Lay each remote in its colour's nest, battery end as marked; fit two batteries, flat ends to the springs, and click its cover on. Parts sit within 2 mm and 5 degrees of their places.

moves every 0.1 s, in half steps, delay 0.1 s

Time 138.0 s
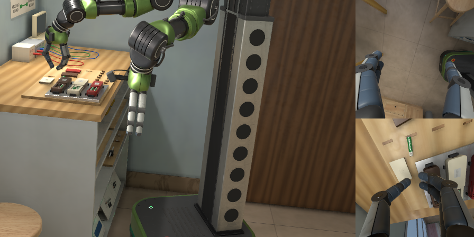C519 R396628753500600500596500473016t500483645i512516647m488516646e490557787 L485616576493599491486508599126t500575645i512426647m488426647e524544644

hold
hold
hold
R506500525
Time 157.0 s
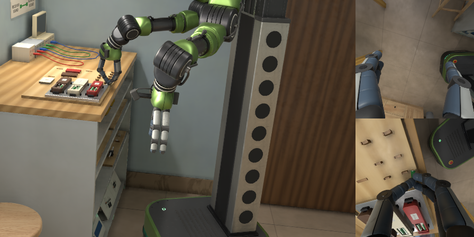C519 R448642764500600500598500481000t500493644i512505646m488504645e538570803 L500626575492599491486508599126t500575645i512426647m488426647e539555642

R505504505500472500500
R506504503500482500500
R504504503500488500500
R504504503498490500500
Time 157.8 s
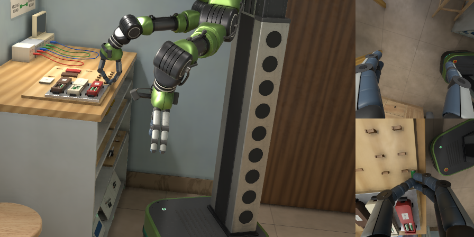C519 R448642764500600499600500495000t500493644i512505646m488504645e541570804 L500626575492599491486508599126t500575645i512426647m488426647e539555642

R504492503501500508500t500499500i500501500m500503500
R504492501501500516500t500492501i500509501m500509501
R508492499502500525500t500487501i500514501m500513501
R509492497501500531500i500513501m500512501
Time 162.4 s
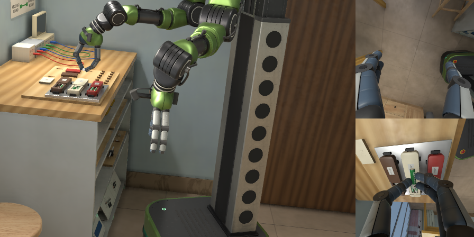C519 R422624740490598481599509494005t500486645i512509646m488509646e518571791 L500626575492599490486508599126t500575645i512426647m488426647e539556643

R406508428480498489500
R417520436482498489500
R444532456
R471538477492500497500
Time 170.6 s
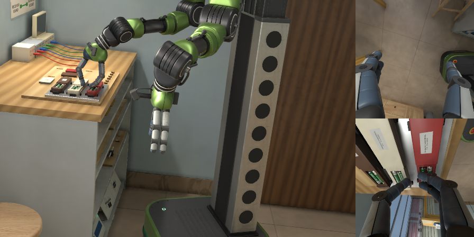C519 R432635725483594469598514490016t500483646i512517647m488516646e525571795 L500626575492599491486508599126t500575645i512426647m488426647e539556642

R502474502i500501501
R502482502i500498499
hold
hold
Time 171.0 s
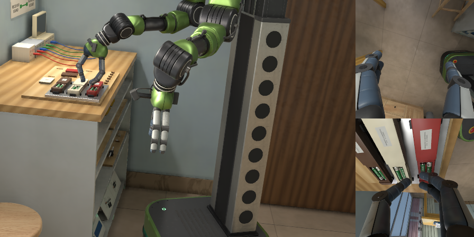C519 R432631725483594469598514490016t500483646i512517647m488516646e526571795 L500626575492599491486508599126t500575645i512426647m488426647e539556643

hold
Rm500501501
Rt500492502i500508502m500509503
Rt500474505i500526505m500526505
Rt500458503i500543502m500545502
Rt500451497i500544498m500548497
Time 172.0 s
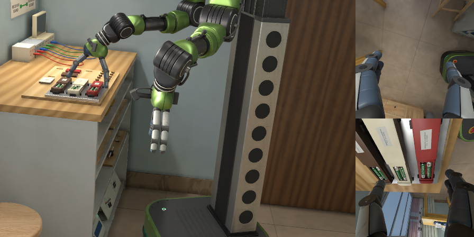C519 R432631725483593469598514490126t500426646i512574647m488573647e526571795 L500626575492599491486508599126t500575645i512426647m488426647e539556643

R499496506500502502500t500504500i500497500m500496500
R495482517497510506500t500512500i500488500m500488500
R488468535494522509500t500512500
R480466558489538516500t500511499i500490499m500490499
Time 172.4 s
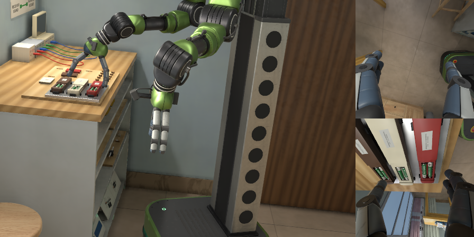C519 R431629727479593469597517484111t500436646i512564647m488563647e527571796 L500626575492599491486508599126t500575645i512426647m488426647e539556643

R473470577486550524500t500511499i500490499m500490499
R469480588483558530500t500511500i500489500m500489500
R465486592479562531500t500512500i500489500m500488500
R462494597477564527500t500513496i500488498m500488497
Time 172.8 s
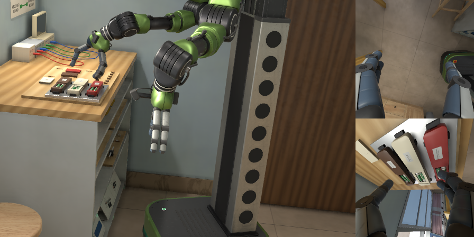C519 R425624741455584470583527452086t500449645i512552647m488551647e533571801 L500626576492599491486508599126t500575645i512426647m488426647e539556643

R459498601477564518500t500512492i500489495m500488493
R455502604477564504500t500514485i500488489m500487487
R454506606477564490500t500509490i500489490m500491491
R455510602482560473500t500503500i500497499m500498500
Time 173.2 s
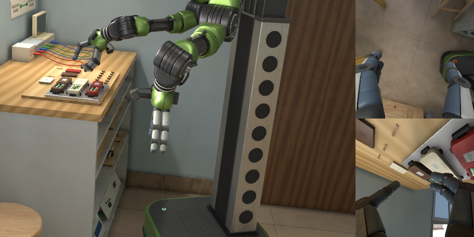C519 R416625762441579481553519418051t500466632i512534636m488534635e533571800 L500626575492599491486508599126t500575645i512426647m488426647e539555642

R458512594486556459500t500501497i500499497m500499497
R460514583490550450500t500502496i500497494m500497495
R462518573493546444500i500497494
R465522565496542441500t500499500i500501500m500501500
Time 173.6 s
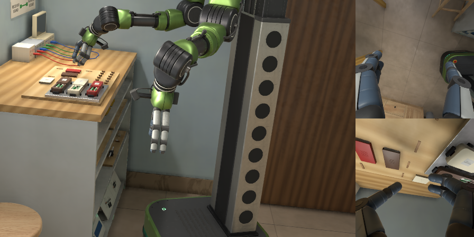C519 R409628777463592491529502404047t500468630i512532632m488531631e519571793 L500626575492599491486508599126t500575645i512426647m488426647e539555642

R468526562498538439500t500503498i500499500m500499499
R470536558501536441500t500501500i500498498m500499499
R474544550503532446500t500501499
R484548536504522462500i500499498
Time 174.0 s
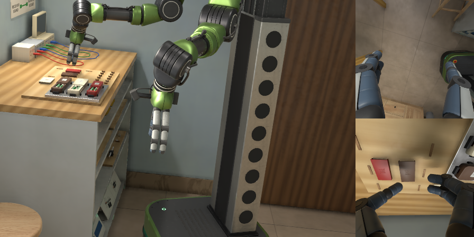C519 R405635785491600495509496400045t500469630i512531631m488531631e495565789 L500626575492599490486508599126t500575645i512426647m488426647e539556643

R493544519503512480500
R501530508501504492500
hold
hold
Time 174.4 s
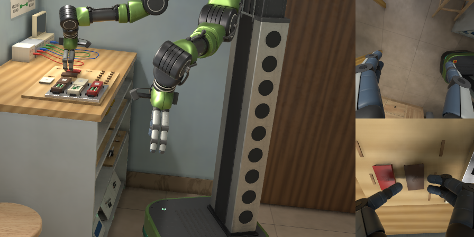C519 R404641788501600497504497400046t500468629i512531631m488531631e486562788 L500626575492599490486508599126t500575645i512426647m488426647e539556643

hold
hold
hold
hold
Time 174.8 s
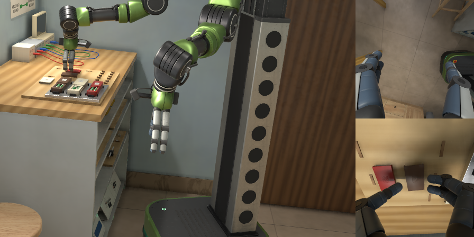C519 R404641787501600497504497400046t500468629i512531631m488531631e486562788 L500626575492599491486508599126t500575645i512426647m488426647e539556643

R502500500
hold
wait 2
R502516502
R502532502
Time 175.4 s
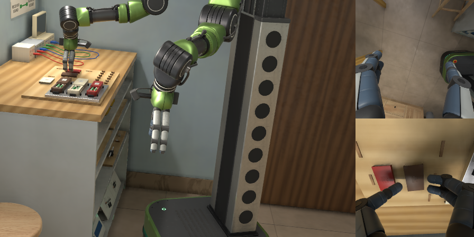C519 R404641787500600497504497400046t500468629i512531631m488531631e486561788 L500626575492599491486508599126t500575645i512426647m488426647e539556643

R502536502
R500528502
hold
hold
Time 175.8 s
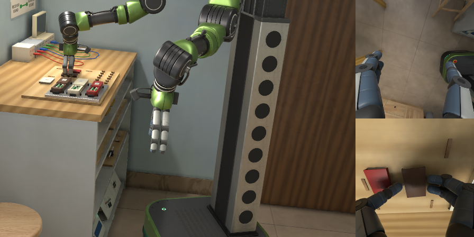C519 R404647787501600497504497400045t500468629i512531631m488531631e484560787 L500626575492599491486508599126t500575645i512426647m488426647e539556643

R502502500500500502500
hold
hold
hold
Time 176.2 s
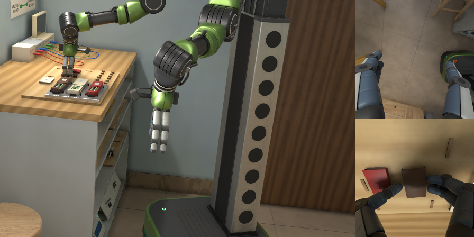C519 R404647787500600497504497400046t500468629i512531631m488531631e484560787 L500626575492599491486508599126t500575645i512426647m488426647e539556643

Rt500504501i500496500m500496500
Ri500495500m500495500
Rt500505500i500495500m500495500
Rt500501500i500499500m500499500
Rt500502499i500499499m500499499
Rm500498499
hold
Ri500499500
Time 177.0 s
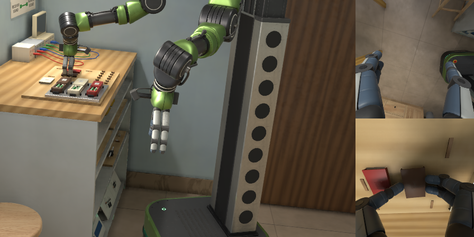C519 R404647787500600497504497400038t500472629i512527630m488527631e484560787 L500626575492599491486508599126t500575645i512426647m488426647e539556643

Rm500499500
hold
R504498503
R504490503
R502478498500498500500
R503462484500488500500
R502450464500474500500
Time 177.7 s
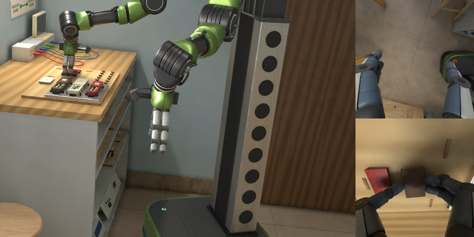C519 R404644786500600497506497400038t500472629i512527630m488527631e486561787 L500626575492599491486508599126t500575645i512426647m488426647e539556643

R504450438500456500500
R504456414500440500500
R504466399500430500500
R505474395500428500500
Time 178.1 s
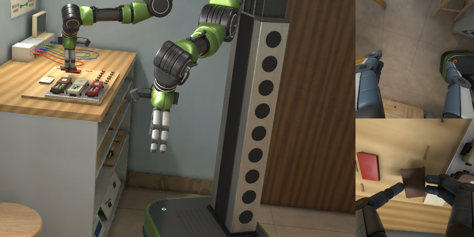C519 R404636773501600498537497407038t500472629i512527630m488527631e491563784 L500626575492599491486508599126t500575645i512426647m488426647e539556643

R505482395498426500500
R503484393498426500500
R505488393498426500500
R505490393498426500500
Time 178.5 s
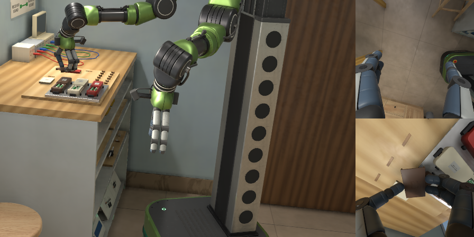C519 R405633751503600499578497438038t500472629i512527630m488527631e494564780 L500626575492599491486508599126t500575645i512426647m488426647e539556643

R505492395498428500500
R503496395498428500500
R504500399500430500500
R505508408500436500500
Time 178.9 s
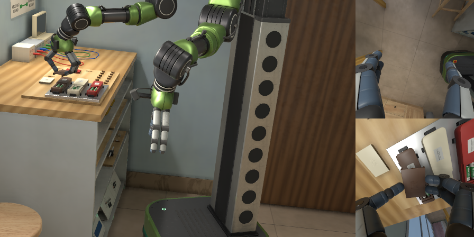C519 R406632734504600500596496472038t500472629i512527630m488527631e493562775 L500626575492599491486508599126t500575645i512426647m488426647e539556643

R503518432498452500500
R503526460498470500500
R503522484
R503512496498496502500
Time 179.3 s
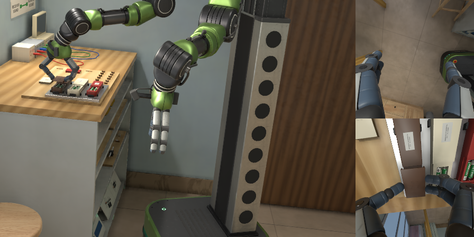C519 R406636725504600501600496494038t500472629i512527630m488527631e491561772 L500626575492599491486508599126t500575645i512426647m488426647e539556643

hold
hold
hold
R499504504498500500500
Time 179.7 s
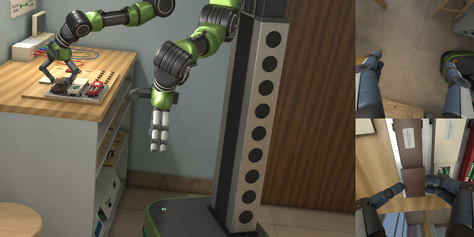C519 R406637725503600500600497495038t500472629i512527630m488527631e491561772 L500626575492599491486508599126t500575645i512426647m488426647e539556643

R499510504496500499500
hold
R501504504
hold
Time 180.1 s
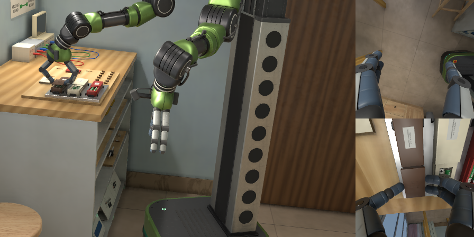C519 R406638725504600499600496495038t500472629i512527630m488527631e491561772 L500626575492599491486508599126t500575645i512426647m488426647e539556643

hold
hold
R502502502
R502508502
R500510502
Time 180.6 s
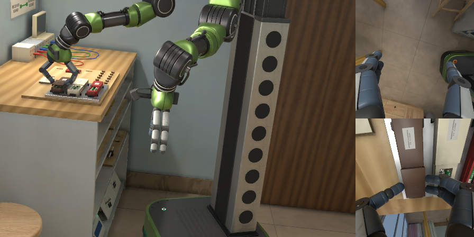C519 R406639725504600499600496495038t500472629i512527630m488527631e491561772 L500626575492599491486508599126t500575645i512426647m488426647e539556643

R500512502500500498500
R502512502499500496500t500501500i500498499
R502512502499500494500
Ri500499500
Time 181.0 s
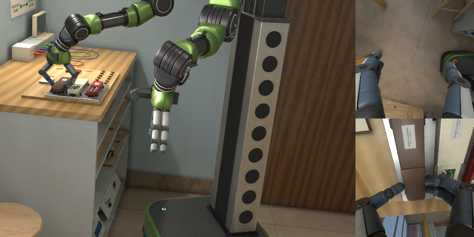C519 R406641725506600498600493495037t500472629i512526630m488526630e489560771 L500626575492599491486508599126t500575645i512426647m488426647e539556643

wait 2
R501500504
hold
R502500502
R502500502t500499500i500501500m500501500
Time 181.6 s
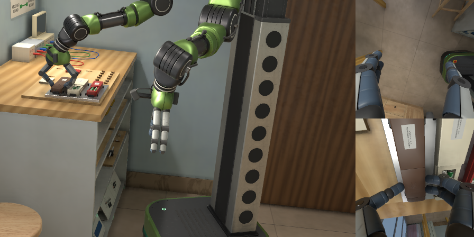C519 R406641725507600498600493495039t500471629i512527630m488527630e489560771 L500626575492599491486508599126t500575645i512426647m488426647e539556643

Rt500497500i500502500m500502500
Rt500496500i500503500m500503500
hold
R502498502t500499500i500502500m500502500
Rm500502500
Ri500501500
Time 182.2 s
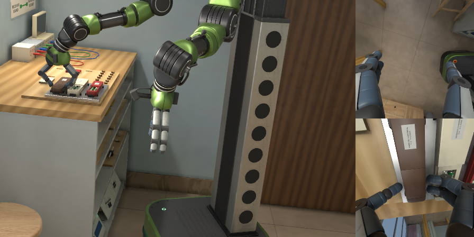C519 R406641725507600499600493495045t500468629i512530630m488531630e489560771 L500626575492599491486508599126t500575645i512426647m488426647e539556643

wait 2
R501476504
R499458508497500504500
R493448519493500515500
R488456535490500527500
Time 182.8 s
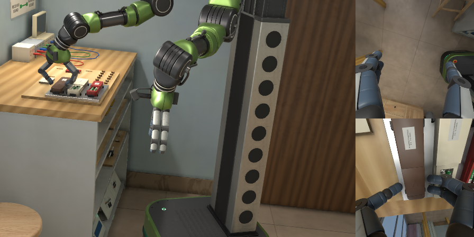C519 R405636726504600497600496495045t500468629i512530630m488531630e492561773 L500626575492599491486508599126t500575645i512426647m488426647e539556643

R484466548486500536500
R481476556485502540500
R472484570487502540500
R464490581490502535500
